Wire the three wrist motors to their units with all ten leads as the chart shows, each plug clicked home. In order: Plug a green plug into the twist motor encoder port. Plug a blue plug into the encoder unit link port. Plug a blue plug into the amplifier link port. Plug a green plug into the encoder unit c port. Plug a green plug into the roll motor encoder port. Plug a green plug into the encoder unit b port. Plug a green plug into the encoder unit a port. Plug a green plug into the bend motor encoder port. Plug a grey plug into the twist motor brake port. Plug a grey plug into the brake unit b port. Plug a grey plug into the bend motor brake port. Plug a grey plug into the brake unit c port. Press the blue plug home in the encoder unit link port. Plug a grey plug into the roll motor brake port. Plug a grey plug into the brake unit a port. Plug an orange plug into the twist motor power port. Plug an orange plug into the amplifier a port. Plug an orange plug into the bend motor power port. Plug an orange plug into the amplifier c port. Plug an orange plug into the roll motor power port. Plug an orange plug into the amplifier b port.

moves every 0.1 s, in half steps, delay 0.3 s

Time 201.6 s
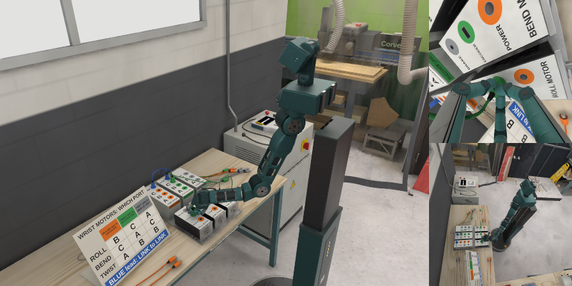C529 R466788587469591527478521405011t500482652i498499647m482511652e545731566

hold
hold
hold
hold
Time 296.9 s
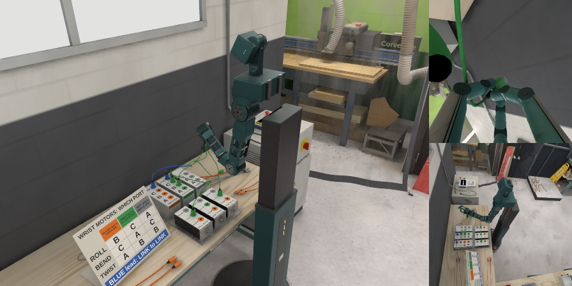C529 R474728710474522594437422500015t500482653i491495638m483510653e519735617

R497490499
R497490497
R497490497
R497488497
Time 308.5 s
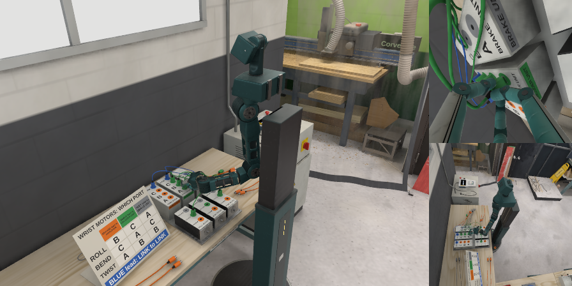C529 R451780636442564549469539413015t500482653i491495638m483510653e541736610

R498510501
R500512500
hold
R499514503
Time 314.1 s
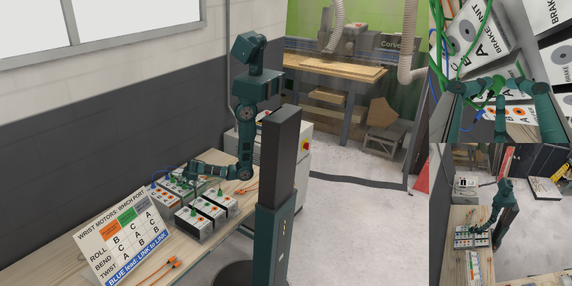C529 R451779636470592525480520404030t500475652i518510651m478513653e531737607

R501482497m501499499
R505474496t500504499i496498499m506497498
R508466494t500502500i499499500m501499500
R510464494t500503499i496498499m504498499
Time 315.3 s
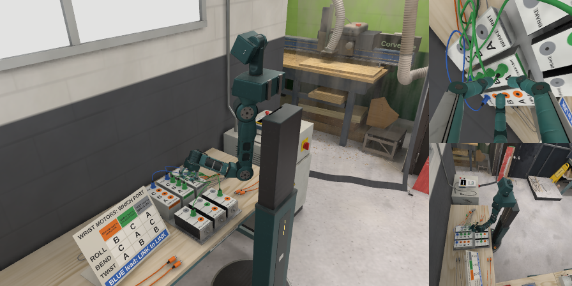C529 R455762633470592525480520404029t500477653i520512653m480511653e530737607

hold
R489498511499502498500
R478494520498502496500
R472490522496502495500
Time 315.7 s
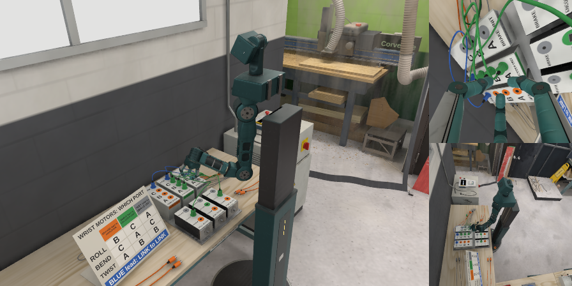C529 R455759633470592525480520404030t500477653i520512653m480511653e529737607

R472490522496502495500
R474490522497502497500
R474490522497502497500
R477494523496504495500
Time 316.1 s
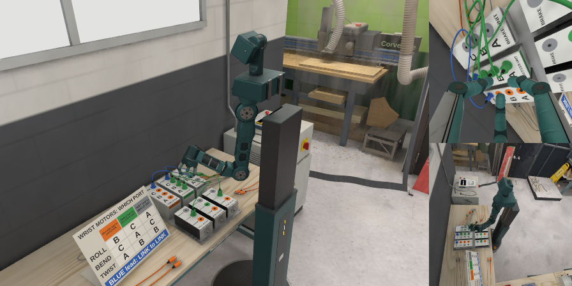C529 R452758636472593524480519404030t500477653i520512653m480511653e524736607

R475500523496506495500
R474504522496506495500
R474504522495506493500
R474506522495506493500
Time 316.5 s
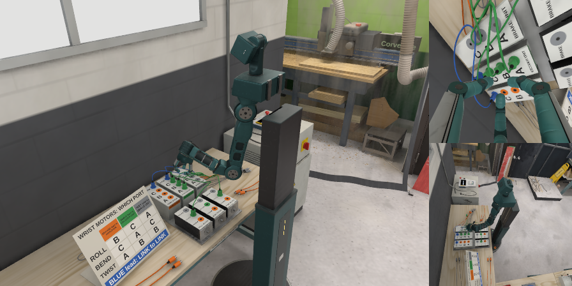C529 R446756641475594522478516404030t500477653i520512653m480511653e515735608

R476508521496508495500t500501500i499500500
R485514515493508494500
R494520507493508494500
R499522503492508492500
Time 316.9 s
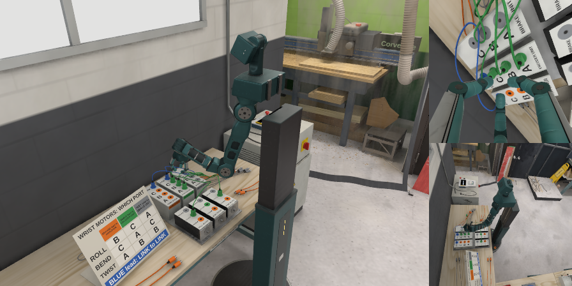C529 R441758645481596519475514404030t500477653i520512653m480511653e507733610

R499522503492508492500
R497522503491508493500
R499522503491508493500t500501500i499499500m501500500
R498520501491506493500t500504498i495497498m505497498
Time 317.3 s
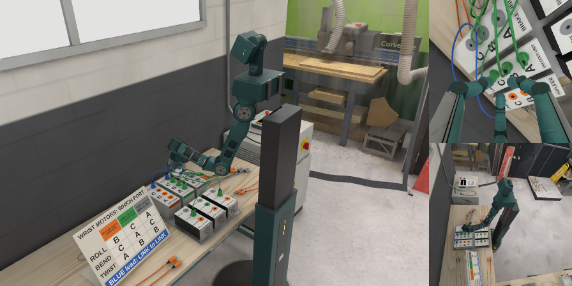C529 R439762647487598515469511405028t500477653i520511653m480511653e502732611

R498518501493506494500t500502500i498499500m502499500
R500518500493506494500t500503499i496498498m504498498
R500518500491506493500t500500501i501501501m499500501
R498518501491506493500
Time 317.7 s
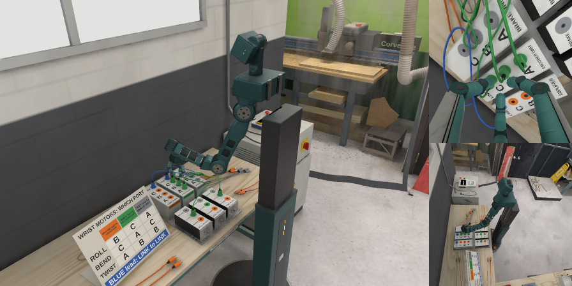C529 R439766647493599509465506407026t500479652i518510652m481511652e498730613

R499518503491506495500
R498512501494504496500t500499500
hold
hold
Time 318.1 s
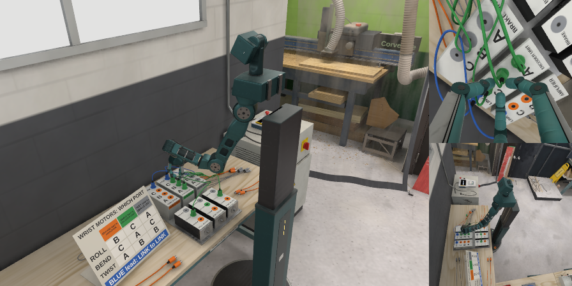C529 R439770647498600504461503408023t500480652i517510652m483510652e495729615

hold
R502502499t500501499i498499499m502499499
R500504500t500505498i493496497m507496497
R500506500t500502500i498499500m502499500
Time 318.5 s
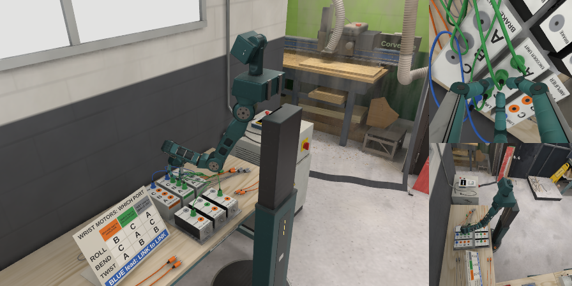C529 R439772647500600501459501409024t500479653i517510653m482510653e494728615

R499506498t500502500i497498499m503498499
R499506498t500507497i491495495m509495495
R499504498497500499500t500503501i498499501m502499501
R499504498t500502501i499500502m500500502
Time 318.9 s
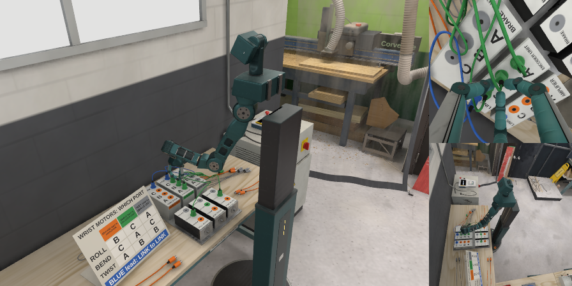C529 R439772647500600501459501409016t500483651i513508651m486508651e494728615

R500506500t500500502m498501503
R502506499t500504498i495497497m505497497
R502506499t500512494i485492491m515491491
Rt500514493i483490489m517490489
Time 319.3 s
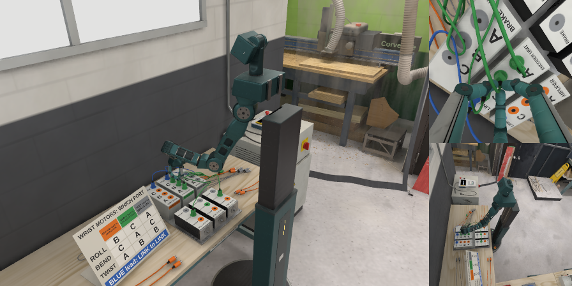C529 R439773647500600500459500409009t500486652i511506652m489506651e494728616

Rt500509496i489493494m511494494
hold
Rt500508496i490494494m509495495
hold
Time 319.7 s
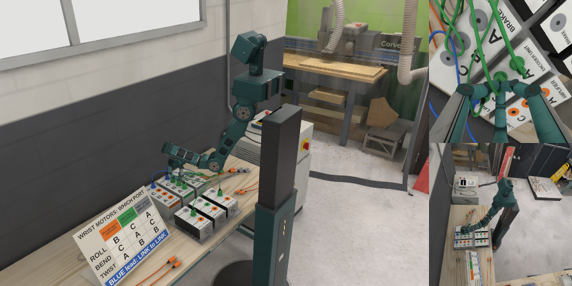C529 R439774647500600500459500409003t500489651i508505650m493504650e495729615

Rt500507497i492495495m508495496
Rt500506497i492496496m507496496
Ri493496496
Rt500505498i494496497m506497497
Rm505497497
Ri494497497
R499504498t500505498i495497497m505497498
R497506499t500504498m504498498
hold
R500506500i496498498
hold
R500508500i495497498
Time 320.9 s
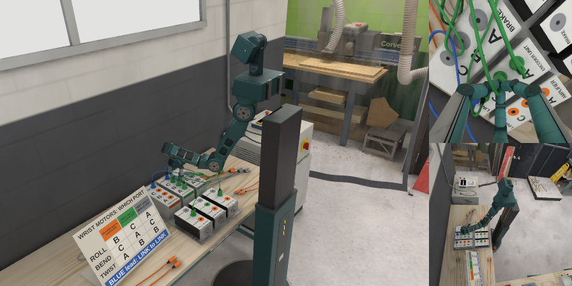C529 R439774647500600500459500409004t500488652i508505651m492505651e494728615

R500510500
R500510500
R500510500
R500510500
R500512500
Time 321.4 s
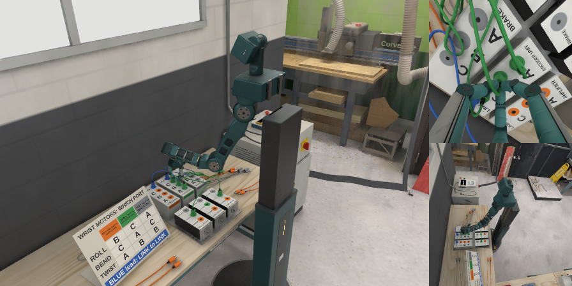C529 R439775647500600500459500409004t500488651i508505651m492505650e494728615

R500512500
R500512500
R500512500500498500500t500505498i494497497m505497498
R501514502
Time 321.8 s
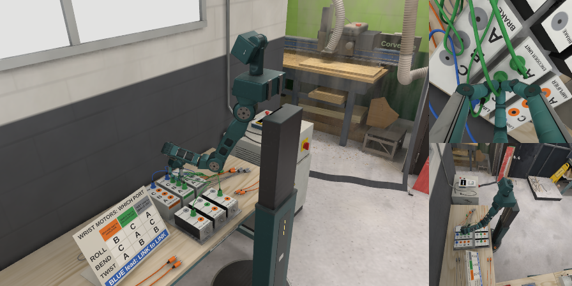C529 R438775647500600500459500409004t500488651i508505651m492505650e494728615

hold
R498502501500500500500
R500502500
hold
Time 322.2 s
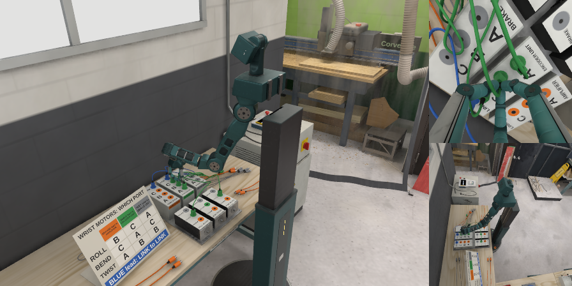C529 R438775647499600501460500408004t500488651i508505651m492504650e495729615

hold
hold
hold
R501504502499500498500
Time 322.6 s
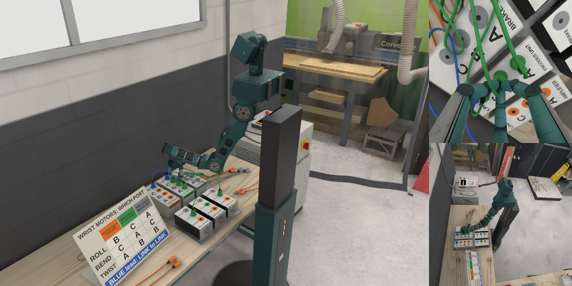C529 R438775647499600501460500408004t500488651i509505651m492505651e495729615

R503502501t500508497i491495495m508495495
R503500501t500508496i490494494m509495494
R503498501
Rm509495495
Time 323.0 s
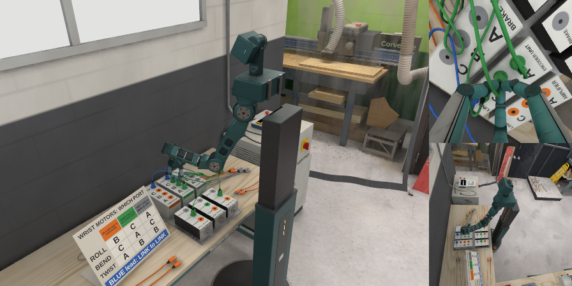C529 R438775647499600501460500408004t500488651i509505651m492505651e495729615

R503496501
R500494500
hold
hold
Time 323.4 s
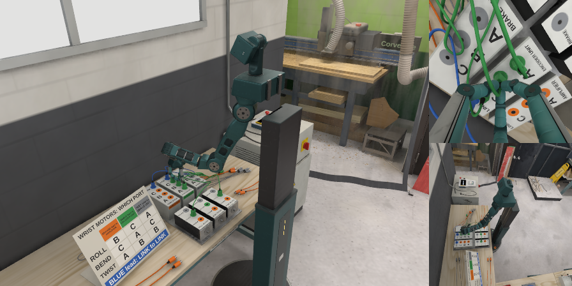C529 R438775647500600500460500408004t500488651i508505651m492505651e495729615

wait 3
Ri491495495
hold
hold
R502500499
hold
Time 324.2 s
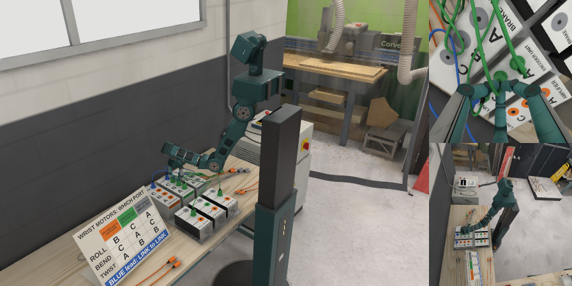C529 R438775647500600500460500408004t500488652i508505651m492504651e495729615

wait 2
Rt500507497i492495495m507496496
Rt500502499i497498498m502499498
Rt500496500i505503500m495503500
Rt500493500i508505501m491505501
Rt500493501i509505502m491505502
Rt500496501i505503502m494503502
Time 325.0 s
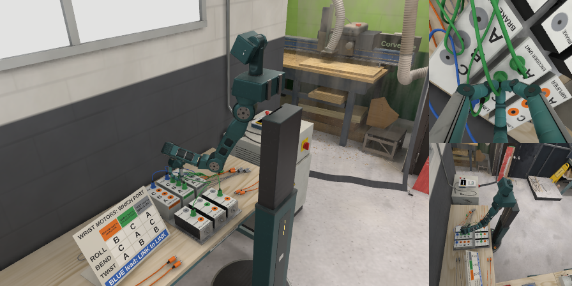C529 R438775647500600501460500408004t500488652i509505651m492505651e495729615

R500498500t500498501i503502501
R500492500t500499500
R502486499500502500500
R503484501
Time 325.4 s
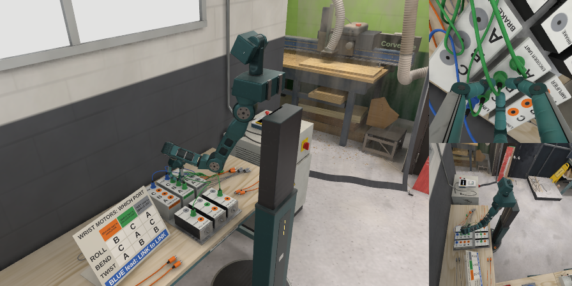C529 R439775647500600501460500408022t500481652i517510653m483510652e495729615

R504486500
R503488501501500502500
R502486499503500503500t500498500i501501500m498501500
R500478500507496506500
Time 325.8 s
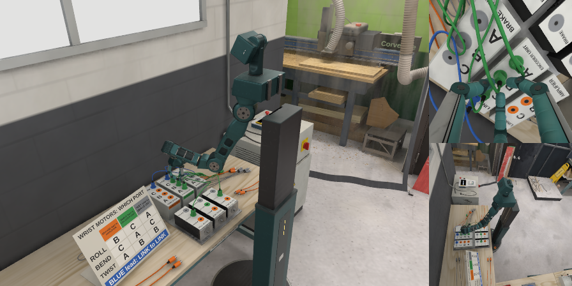C529 R439772647500600501459500409024t500480653i518510653m483510653e495729615

R500474500512492508500
R502474499513490510500
R503472497513490510500t500499500i501501500m498501500
R503468497513490510500
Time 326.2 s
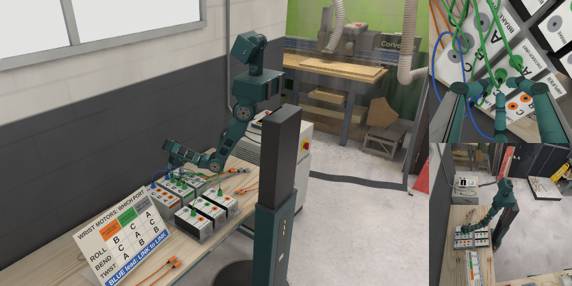C529 R439769647497600503460502408026t500478652i519511653m482511653e496729615

R503468497513488510500
R503466497514488512500
R503472497511490511500
R502484499
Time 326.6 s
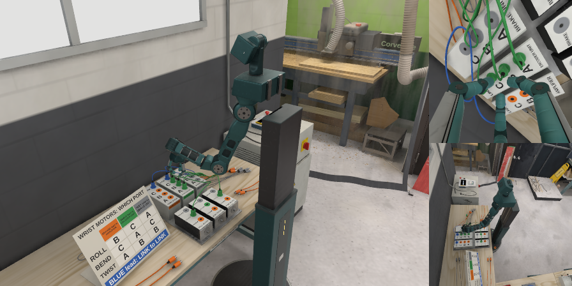C529 R439762647489599512467508406029t500477653i520511653m480511653e500731612

R500496500
hold
hold
hold
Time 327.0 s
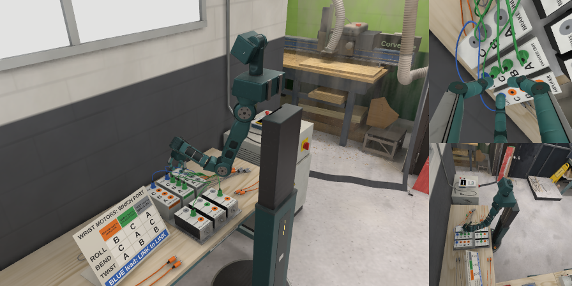C529 R440757646482597518472513405030t500477653i520512653m480512653e504733611

R502494504502504504500t500499500i501501500
R506488510503508512500t500498500m499501500
R511482517503514518500
R515478520503518523500
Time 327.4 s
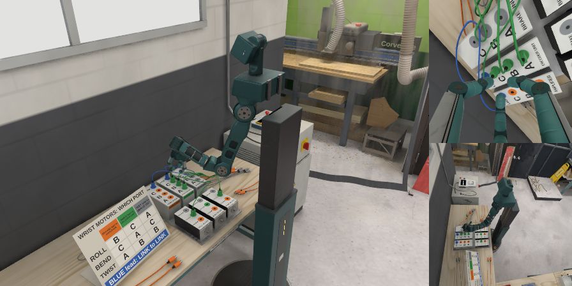C529 R439757646482597518472512405030t500477653i520512653m480512653e504732611

R516478522504520524500
R516478522504520524500
R517478519504520524500
R517480519504522524500
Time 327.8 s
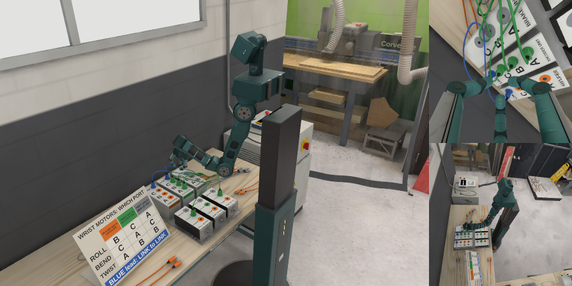C529 R441753649472594522462510408032t500475653i521512653m479512653e507733611

R519482520503522523500
R519484520503522523500
R519488520503522523500
R520490522501524523500
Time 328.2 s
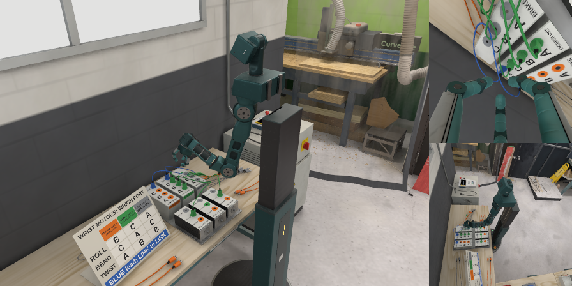C529 R444749654459587529447504415033t500475653i521512653m478512653e513735611

R520492522500524522500
R519492520500524522500
R519494520502524521500
R519494520502524521500
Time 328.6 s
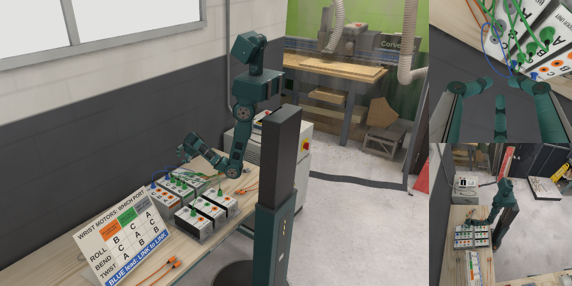C529 R448746659451578538434495425033t500475653i521512653m478512653e518736610

R519494520500524522500
R519496520500524522500
R519496520500524522500
R520498518502524521500
